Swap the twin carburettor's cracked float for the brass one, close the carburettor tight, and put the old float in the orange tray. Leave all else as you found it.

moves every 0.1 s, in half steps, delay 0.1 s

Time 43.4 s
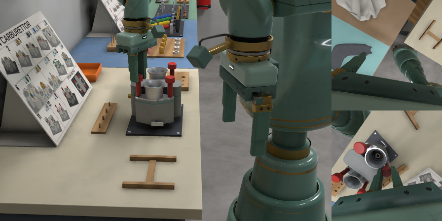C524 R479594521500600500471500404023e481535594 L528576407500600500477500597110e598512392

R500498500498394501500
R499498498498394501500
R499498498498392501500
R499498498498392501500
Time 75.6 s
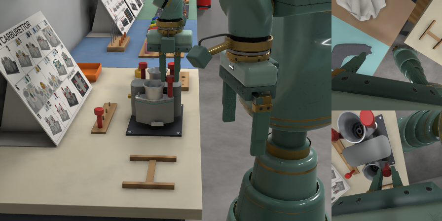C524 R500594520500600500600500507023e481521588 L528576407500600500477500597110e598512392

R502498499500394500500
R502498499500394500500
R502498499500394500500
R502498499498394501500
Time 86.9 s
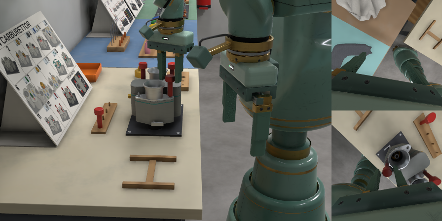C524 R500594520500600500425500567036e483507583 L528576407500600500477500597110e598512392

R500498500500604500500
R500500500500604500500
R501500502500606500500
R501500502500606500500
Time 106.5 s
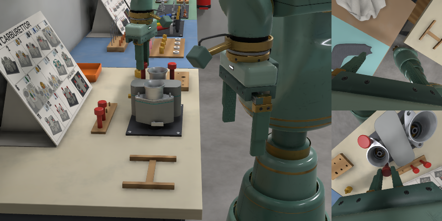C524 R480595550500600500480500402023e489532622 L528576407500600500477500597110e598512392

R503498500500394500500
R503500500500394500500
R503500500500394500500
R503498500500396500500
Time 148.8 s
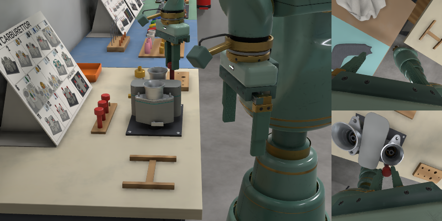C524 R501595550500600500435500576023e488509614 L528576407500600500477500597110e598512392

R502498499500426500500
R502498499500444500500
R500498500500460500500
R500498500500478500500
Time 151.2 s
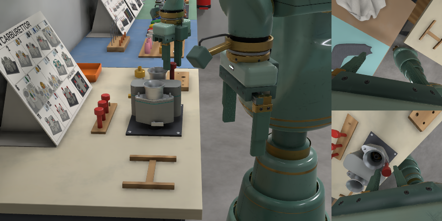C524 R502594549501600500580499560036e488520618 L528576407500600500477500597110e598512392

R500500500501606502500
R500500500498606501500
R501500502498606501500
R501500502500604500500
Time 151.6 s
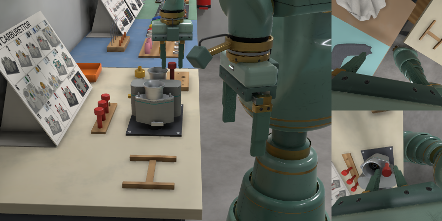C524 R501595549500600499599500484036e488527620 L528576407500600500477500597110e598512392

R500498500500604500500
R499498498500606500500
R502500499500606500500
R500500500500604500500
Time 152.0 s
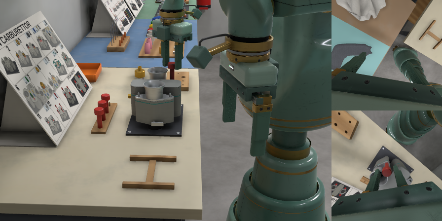C524 R501594549500600500557500418036e489533621 L528576407500600500477500597110e598512392

R501500502500604500500
R501500502500606500500
R500500500500606500500
R500500500500604500500e503522498
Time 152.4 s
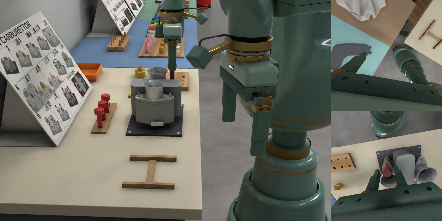C524 R501594549500600500481500402036e490540621 L528576407500600500477500597110e598512392

R502500499500604500500
R502498499500604500500
R501500502502606499500
R501500502502606499500
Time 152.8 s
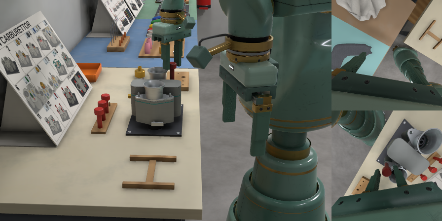C524 R501594550500600500411500454036e491545621 L528576407500600500477500597110e598512392

R502500499500604500500
R502500499501604502500
R500500500501602502500
R500500500500584500500
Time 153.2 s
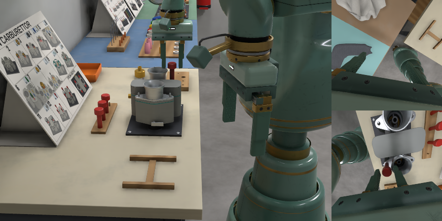C524 R501594549500600501402500520036e493552620 L528576407500600500477500597110e598512392

R500500500500560500500
R501500502500530500500
hold
R501500502500500500500
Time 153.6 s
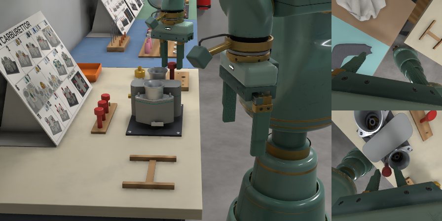C524 R501594550500600500412500547036e494555620 L528576407500600500477500597110e598512392

R500500500500500500493
hold
hold
R502498499500500500493
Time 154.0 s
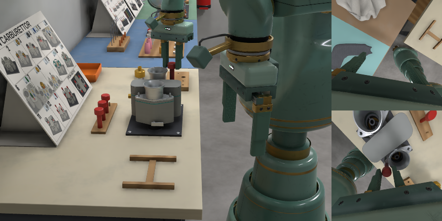C524 R501595549500600500412500547029e494555620 L528576407500600500477500597110e598512392

hold
R500498500500500500493
hold
hold
hold
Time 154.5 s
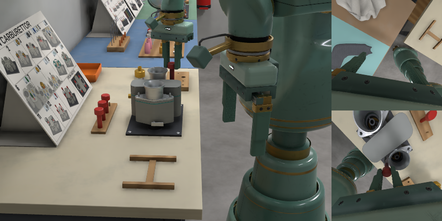C524 R501595549500600500412500547023e494555620 L528576407500600500477500597110e598512392

hold
R501498502500478500500
R501498502500452500500
R500498500500424500500
R500498500500404500500
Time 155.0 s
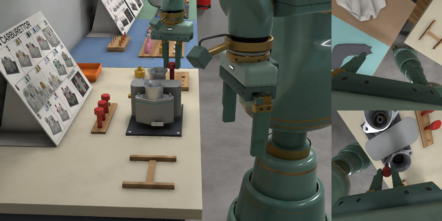C524 R501595549500600500401500515023e493552620 L528576407500600500477500597110e598512392

R500498500500396500500
R500498500500396500500
R500498500500396500500
R501498502501394502500
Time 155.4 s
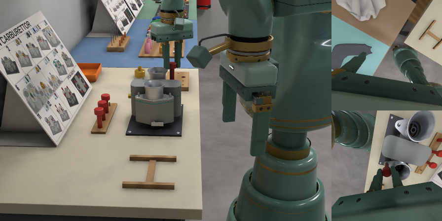C524 R501595549500600500420500440023e491545621 L528576407500600500477500597110e598512392

R501498502501394502500
R501498502500396500500
R501498502500396500500
R500498500500394500500
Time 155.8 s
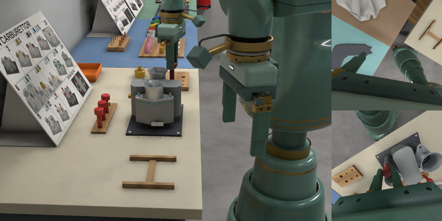C524 R501594549500600500487500401023e490538621 L528576407500600500477500597110e598512392

R500498500500394500500
R500498500500394500500
R500498500500394500500
R500498500500396500500
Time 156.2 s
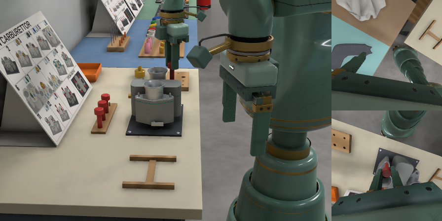C524 R501594549500600500562500422023e489532620 L528576407500600500477500597110e598512392

R500498500500396500500
R500498500500394500500
R500498500500394500500
R500498500500396500500
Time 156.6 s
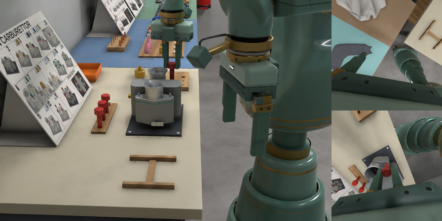C524 R501594549500600500599500490023e488526619 L528576407500600500477500597110e598512392

R500498500500396500500
R500498500500394500500e500466493
R500498500500394500500
R500498500500394500500
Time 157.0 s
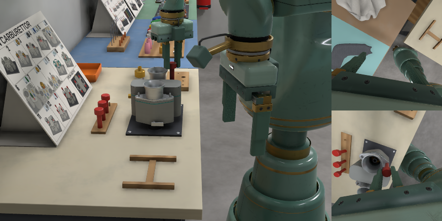C524 R501594549500600500570500571023e488519618 L528576407500600500477500597110e598511392

R500498500500394500500
R500498500500394500500
R500498500500396500500
R500500500500396500500
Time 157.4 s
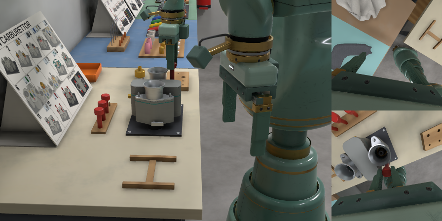C524 R501594549500600500508500600023e488514616 L528576407500600500477500597110e598512392

R500500500500394500500
R500498500500394500500
R500498500500394500500
R500498500500398500500
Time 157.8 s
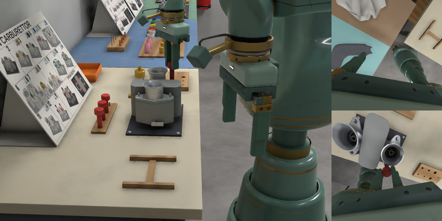C524 R501594549500600500434500575023e488508614 L528576407500600500477500597110e598512392

R500498500500418500500
R500498500500442500500
R500498500500468500500
hold
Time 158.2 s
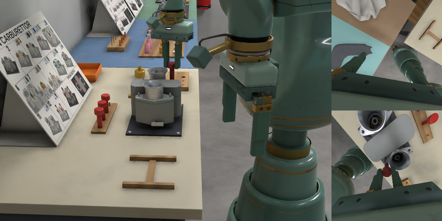C524 R501594549500600500407500538023e488505612 L528576407500600500477500597110e598512392

R500498500500498500500
hold
hold
R500498500500500500514
R500498500500500500513
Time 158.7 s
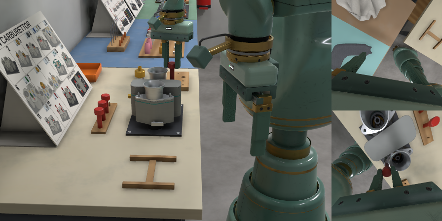C524 R501594549500600500407500537037e488505612 L528576407500600500477500597110e598512392

hold
R501500502
R501500502500504500500
R503500500500522500500
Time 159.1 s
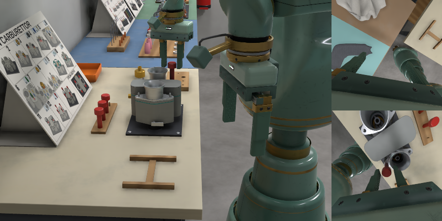C524 R501594549500600500407500538036e488505612 L528576407500600500477500597110e598512392

R503500500500546500500
R500500500500574500500
R500500500500594500500
R501500502500604500500
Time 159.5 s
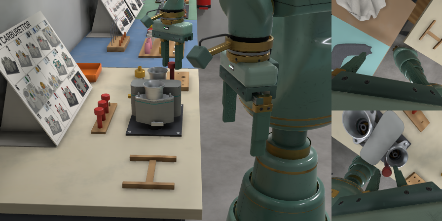C524 R501594549500600500438500579036e488509614 L528576407500600500477500597110e598512392

R501500502500606500500
R500500500500606500500
R500500500500604500500
R500500500500604500500
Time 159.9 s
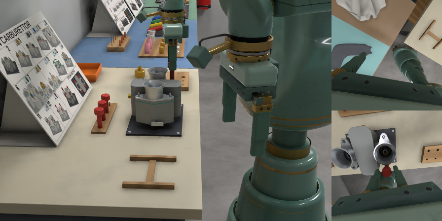C524 R501594549501600500513500599036e488515616 L528576407500600500477500597110e598512392

R500500500500606500500e500522507
R503500500500606500500
R503500500500604500500
R501500502500604500500
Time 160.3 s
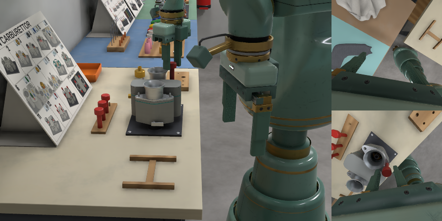C524 R502594549501600500580499560036e488520618 L528576407500600500477500597110e598512392

R500500500501606502500
R500498500501606502500
R502498499498606501500
R500500500498604501500
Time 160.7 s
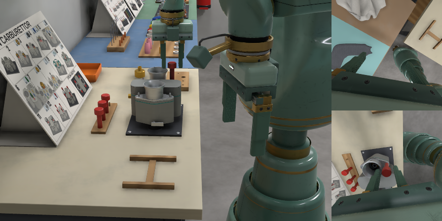C524 R502594549500600499597500474036e488526619 L528576407500600500477500597110e598512392

R500500500500604500500
R500498500500606500500
R501498502500606500500e502522503
R501500502500604500500
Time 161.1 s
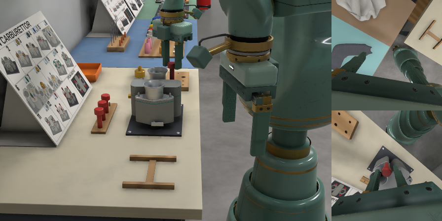C524 R501594549500600500549500413036e489532621 L528576407500600500477500597110e598512392

R500500500500604500500
R500498500500606500500
R503500500500606500500
R503500500500604500500
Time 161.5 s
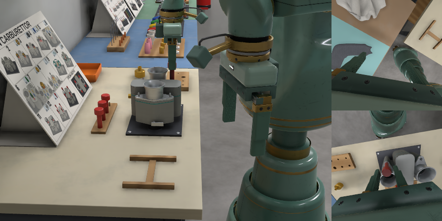C524 R501594549500600499481499402036e490538621 L528576407500600500477500597110e598512392

R500500500502604499500
R500500500502606499500
R500500500501606502500
R500500500501604502500
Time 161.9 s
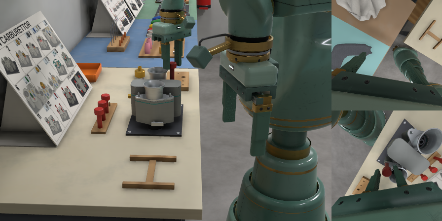C524 R501594549500600500416500445036e491545621 L528576407500600500477500597110e598512392

R500500500500604500500
R500500500500606500500
R500500500500602500500
R503500500500582500500
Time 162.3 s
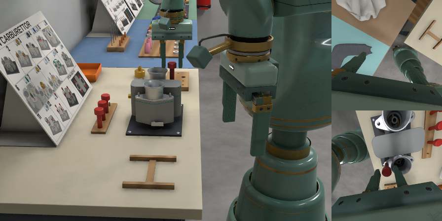C524 R501594549500600500402500521036e493552620 L528576407500600500477500597110e598512392

R503500500500558500500
R500500500500532500500
R500500500
hold
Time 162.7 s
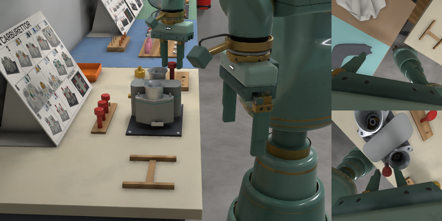C524 R501594549500600500412500547036e494555620 L528576407500600500477500597110e598512392

R501500502500498500493
hold
hold
R500498500500500500493
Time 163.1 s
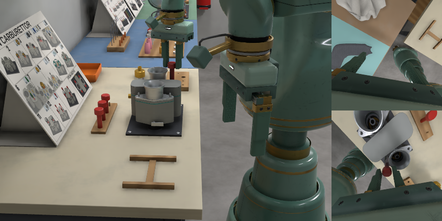C524 R501594550500600500411500547029e494555620 L528576407500600500477500597110e598512392

hold
R502498499500500500493
hold
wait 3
R502498499500478500500
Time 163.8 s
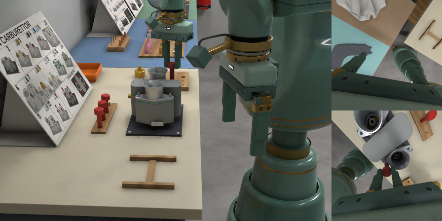C524 R501594550500600500412500547023e494555620 L528576407500600500477500597110e598512392

R502498499500452500500
R502498499500426500500
R502498499500406500500
R502498499500396500500
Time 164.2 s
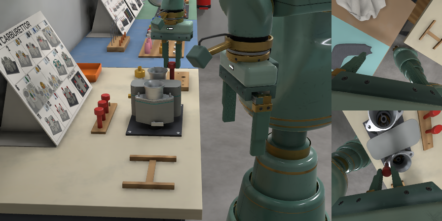C524 R501594550500600500400500506023e493550620 L528576407500600500477500597110e598512392

R502498499500394500500
R502498499500394500500
R502498499500394500500
R502498499500394500500
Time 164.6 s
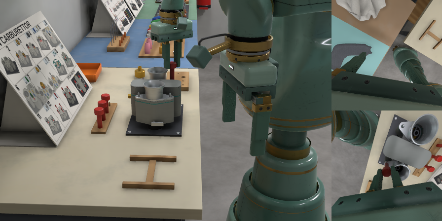C524 R501594549500600500426500433023e491543621 L528576407500600500477500597110e598512392

R502498499498396501500
R503498500498396501500
R503498500498394501500
R503498500500394500500
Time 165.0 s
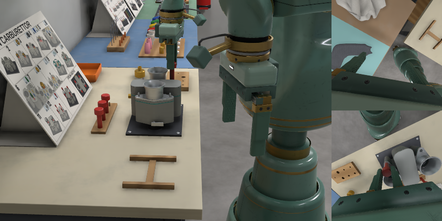C524 R501594549500600500496500400023e490537621 L528576407500600500477500597110e598512392

R503498500500394500500
R503498500500394500500
R503498500500394500500
R501498502500396500500
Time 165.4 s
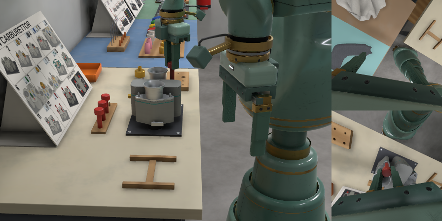C524 R501594549500600500576500435023e489530620 L528576407500600500477500597110e598512392

R501498502500396500500e496466495
R501498502500394500500
R501498502500394500500
R501498502500396500500
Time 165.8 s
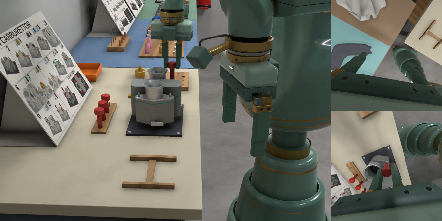C524 R501594549500600500600500510023e488524619 L528576407500600500477500597110e598512392

R501498502500396500500
R501498502500394500500
R501498502500394500500
R501498502500394500500
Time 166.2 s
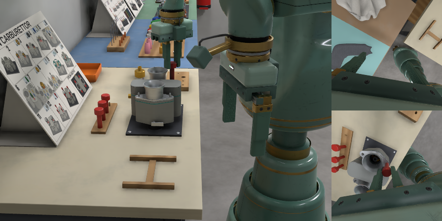C524 R501594549500600500563500578023e488518617 L528576407500600500477500597110e598512392

R501498502500394500500
R501498502500396500500
R500498500500396500500
R500498500500394500500
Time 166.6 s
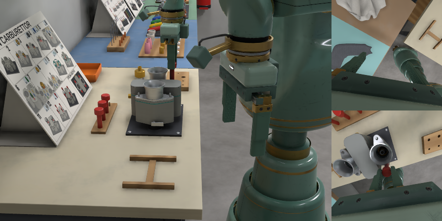C524 R501594549501600500498500600023e488513616 L528576407500600500477500597110e598512392

R500498500500394500500e502466486
R500498500500394500500
R500498500498398501500
R500498500498416501500
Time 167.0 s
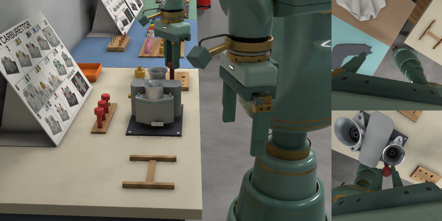C524 R501594550501600501427500568023e488507613 L528576407500600500477500597110e598512392

R500498500500440500500
R502498499500468500500
hold
hold
